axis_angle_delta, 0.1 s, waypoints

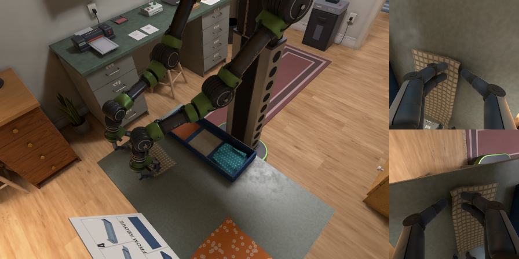R 675 -98 34, -26 0 -96, -96 2 26, 25, tips 0 -21 146, 12 20 147, -12 20 147. L 672 114 32, -26 0 -97, 97 3 -26, 24, tips 0 21 146, 12 -20 147, -12 -20 147. Base. Camera 828 678 950, -38 -52 -77, -75 65 -7

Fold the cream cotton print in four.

right position: -0.1 0.1 2.8; gripper: 2.5; thumb: 0.0 -0.1 0.0; index: 0.0 0.0 0.0; middle: 0.0 0.0 0.0
left position: 0.1 0.0 2.8; rotation: -0.36 -0.87 -0.33 0.1; gripper: 2.5; thumb: 0.0 0.1 0.1; index: 0.0 -0.1 0.0; middle: 0.0 0.0 0.0
base: 0.0 0.0 0.0
